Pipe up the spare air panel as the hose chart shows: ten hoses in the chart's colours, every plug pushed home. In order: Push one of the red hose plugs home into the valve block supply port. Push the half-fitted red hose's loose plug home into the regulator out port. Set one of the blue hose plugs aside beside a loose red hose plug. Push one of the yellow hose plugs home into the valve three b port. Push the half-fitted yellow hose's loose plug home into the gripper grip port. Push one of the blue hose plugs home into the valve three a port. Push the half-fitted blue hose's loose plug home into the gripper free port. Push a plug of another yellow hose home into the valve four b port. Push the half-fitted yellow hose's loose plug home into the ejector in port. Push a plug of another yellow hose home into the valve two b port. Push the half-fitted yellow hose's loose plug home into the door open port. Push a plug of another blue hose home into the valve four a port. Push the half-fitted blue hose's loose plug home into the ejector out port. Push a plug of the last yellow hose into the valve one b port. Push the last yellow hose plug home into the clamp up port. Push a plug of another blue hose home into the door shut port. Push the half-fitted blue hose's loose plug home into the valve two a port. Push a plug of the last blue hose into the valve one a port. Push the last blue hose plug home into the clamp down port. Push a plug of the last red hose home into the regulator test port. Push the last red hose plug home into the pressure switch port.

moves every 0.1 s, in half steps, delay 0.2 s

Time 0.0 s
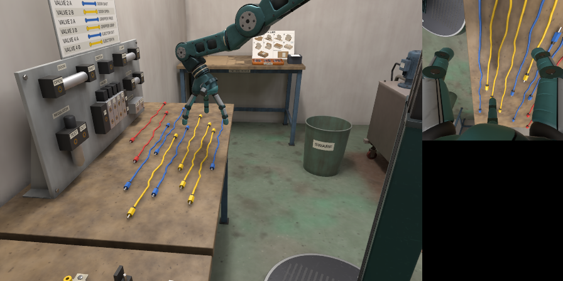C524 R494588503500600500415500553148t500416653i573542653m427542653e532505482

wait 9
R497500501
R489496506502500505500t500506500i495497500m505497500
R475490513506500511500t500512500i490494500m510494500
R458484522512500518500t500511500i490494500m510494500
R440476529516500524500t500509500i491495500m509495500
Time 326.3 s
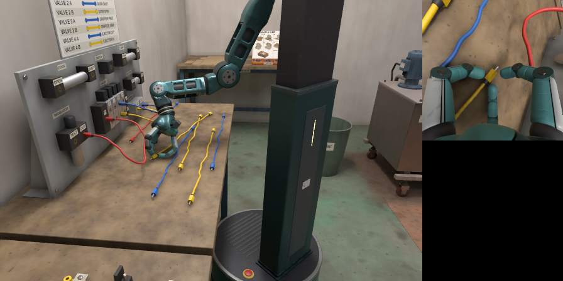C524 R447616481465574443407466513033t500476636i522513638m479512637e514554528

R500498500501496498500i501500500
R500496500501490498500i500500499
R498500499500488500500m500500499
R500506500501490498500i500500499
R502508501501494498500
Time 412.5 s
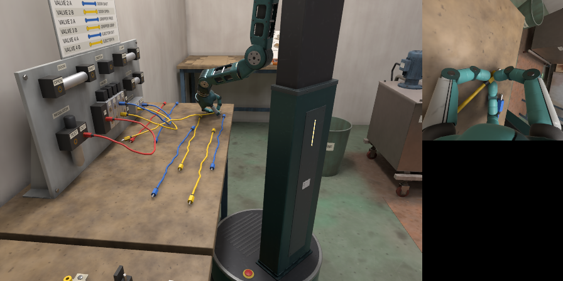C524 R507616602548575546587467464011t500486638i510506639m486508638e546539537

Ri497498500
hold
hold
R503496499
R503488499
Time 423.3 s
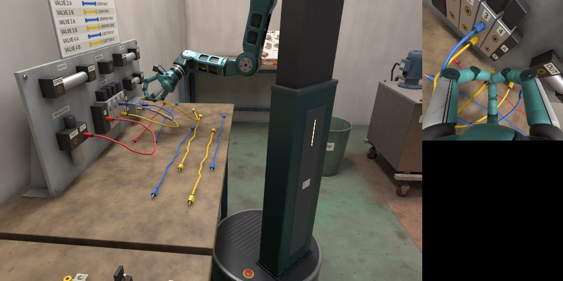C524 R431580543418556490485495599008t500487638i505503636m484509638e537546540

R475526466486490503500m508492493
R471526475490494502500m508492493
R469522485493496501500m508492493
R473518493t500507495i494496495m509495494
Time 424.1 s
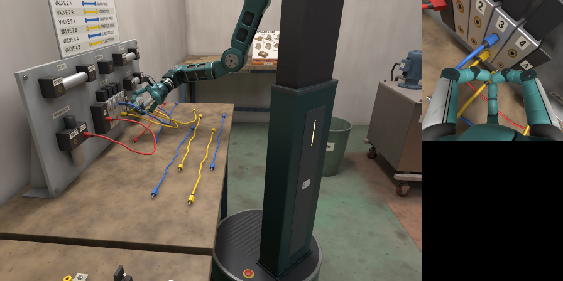C524 R420590534418551476476508597008t500487638i505503636m484509638e523542544

hold
hold
hold
hold
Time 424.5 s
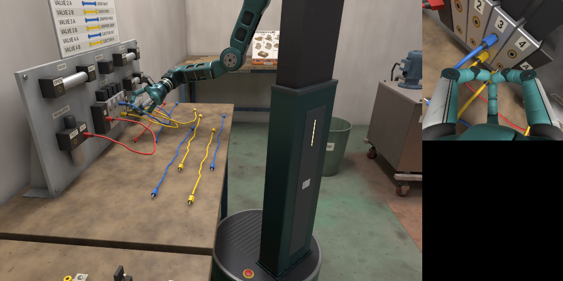C524 R419590534418551476476508597008t500487638i505503636m484509638e522542544

hold
R498496499498498499500
R496492498497496501500
R494492500
R492496499
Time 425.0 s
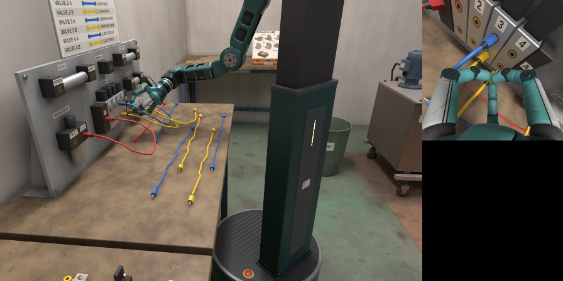C524 R419590534418551475476508597008t500487638i505503636m484509638e522542544

R491500501
R493502501
R495504502i494496496m509495494
R497506501t500508494i493496495m510494493
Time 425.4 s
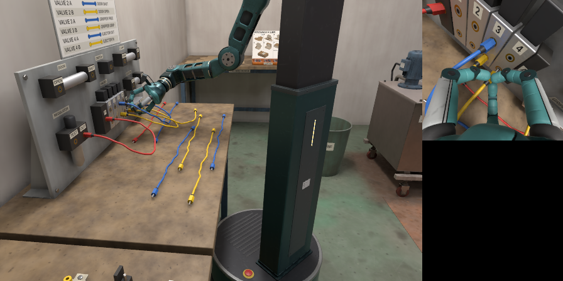C524 R418589534418551474474509596008t500487638i505503636m484509638e520541545

R497504501t500509494i492496494m511494492
R497504501t500507495i495497496m508495494
R496502500
R494500500501502503500
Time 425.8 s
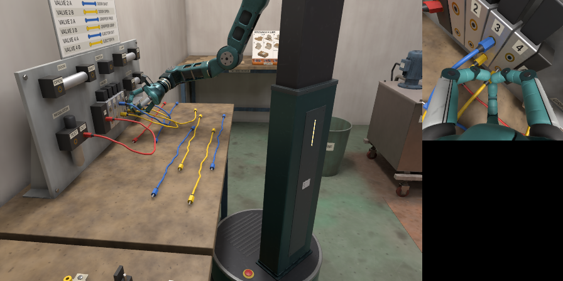C524 R417590534418550474474509596008t500487638i504502635m484509638e519541546

R496500498503506508500
R498500499503508514500
R498498499502508516500
R497498501501508513500
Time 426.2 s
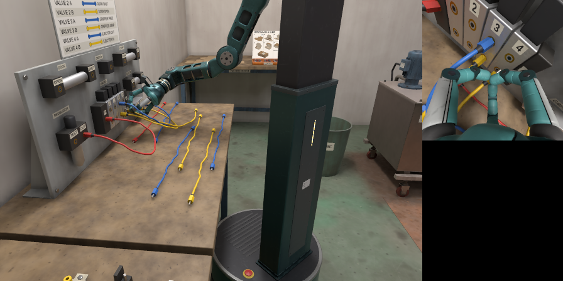C524 R416590534416548476476507597006t500487638i502501633m484509638e519541545

R497500501501506507500
Ri497498499m509495493
Rt500508494i496498499m510494493
Rt500509494i495497498m511494492
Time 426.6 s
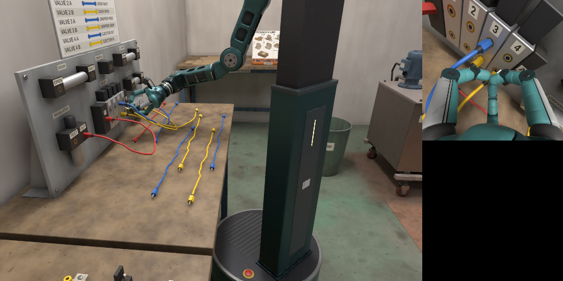C524 R416589534411541480480504598006t500487638i502501633m484509638e522542544

R500500500
R504500500
R509500499
R514502497t500507495i499499501m508495494
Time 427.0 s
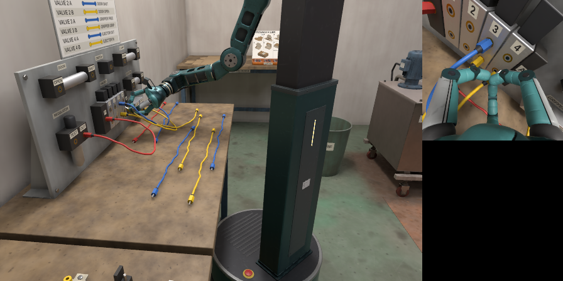C524 R416589534411541481480504598006t500487639i501501632m484509638e522542544

R519502495t500508494i499499500m509495493
R520502498t500507495i499500501m509495494
R513500499
R504500500
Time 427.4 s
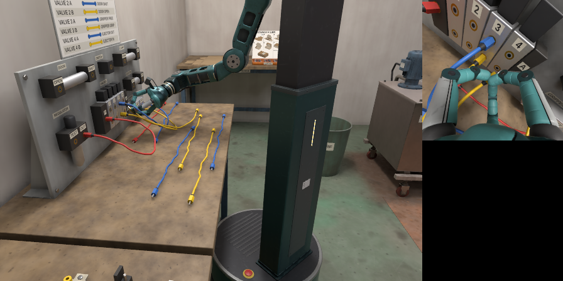C524 R419589534411541481481504598005t500487639i500500632m484509638e525543543

R496500500
R493500501
R493498501
hold
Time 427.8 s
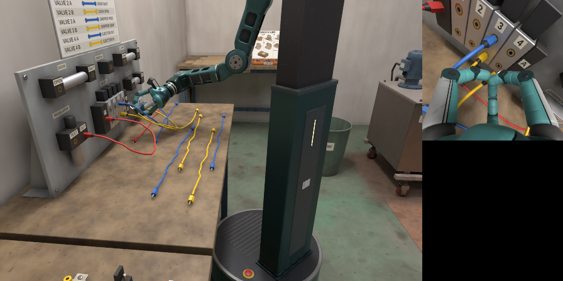C524 R420589534411541481481504598005t500487639i500500632m484509638e527544542

hold
hold
Ri505503504
hold
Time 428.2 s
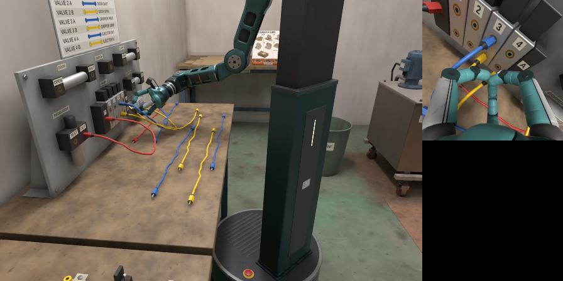C524 R419589534411541481481504598005t500487639i500500632m484509638e526543543

hold
Ri505503504
Ri505503504
Ri505503504
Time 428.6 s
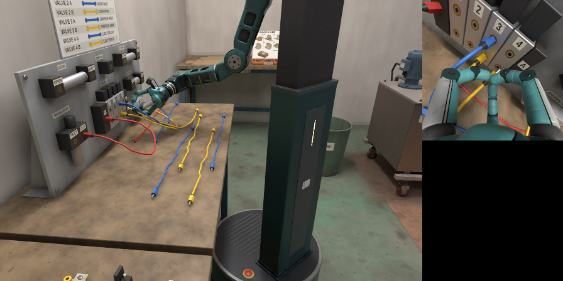C524 R419589534411541481481504598007t500487639i503502634m485509638e526543543

Ri505503504
hold
hold
Ri505503503
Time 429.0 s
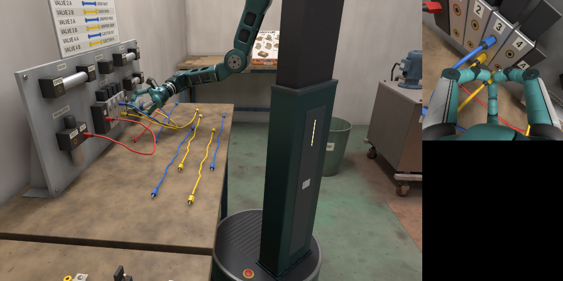C524 R419589534411541481481504598011t500487638i509505638m485509638e526543543

Ri503502502
Ri501501502
Ri498499501
hold
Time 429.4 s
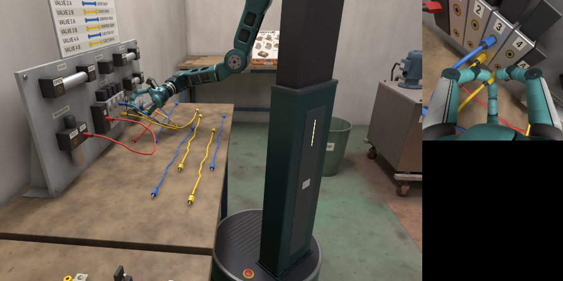C524 R419589534411541481481504598014t500487638i513507640m485509638e526543543

Ri497498500
hold
hold
hold
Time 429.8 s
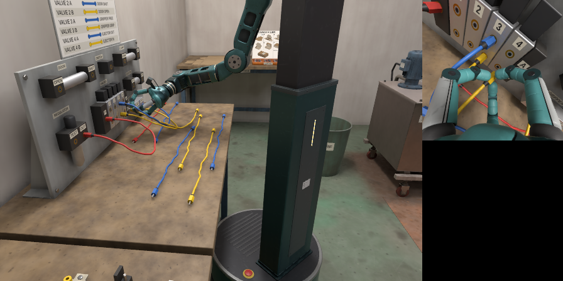C524 R419589534411541481481504598013t500487638i512507641m485509638e526543543

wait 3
Ri500500501m505497496
Ri497498500
hold
Ri497498501
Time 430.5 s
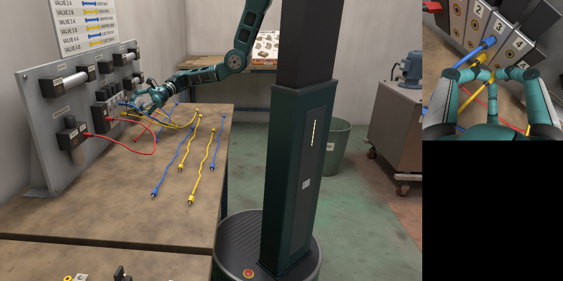C524 R419589534411541481481504598013t500487638i511507642m485509638e526543543

hold
Rm504498498
hold
hold
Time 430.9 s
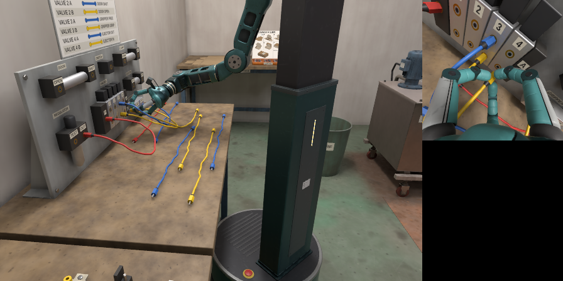C524 R419589534411541481481504598012t500487638i510506643m484509638e526543543

hold
hold
hold
hold
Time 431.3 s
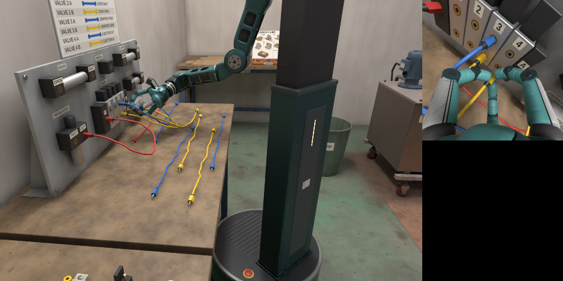C524 R419589534411541481481504598012t500488638i510506644m484509639e526543543

Rt500502498i490494492m504498497
Rt500504497i487493490m506496496
Rt500506496i486492489m508495494
hold
Rt500505496i495497495m507496495
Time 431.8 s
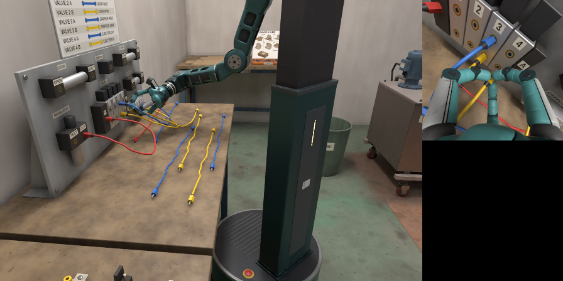C524 R419589534411541481481504598009t500487638i505503640m483510639e526543543

Ri495497496
Rt500506496m508495494
Ri495497496
hold
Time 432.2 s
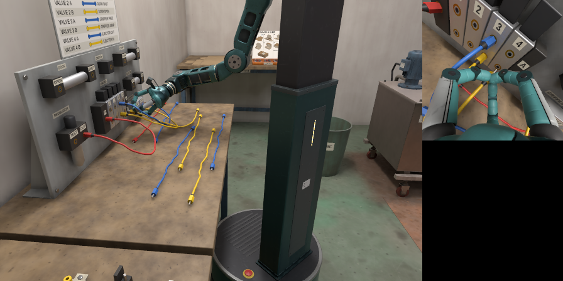C524 R419589534411541481481504598005t500487637i501500637m484509638e526543543

hold
R498498499498496495500
R496496500499494487500
R495496502498492484500
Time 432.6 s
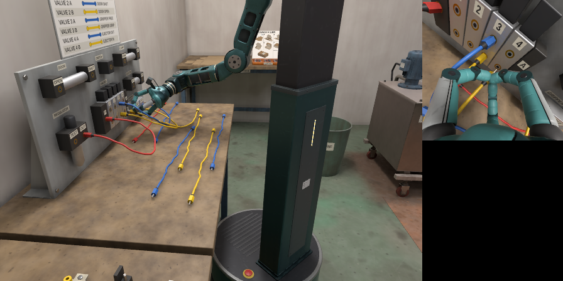C524 R419589534411541481481504598005t500487637i501500637m484509638e526543543

R495494502498492484500
R495494502499492482500
R493494501498494484500
R493498501499496491500
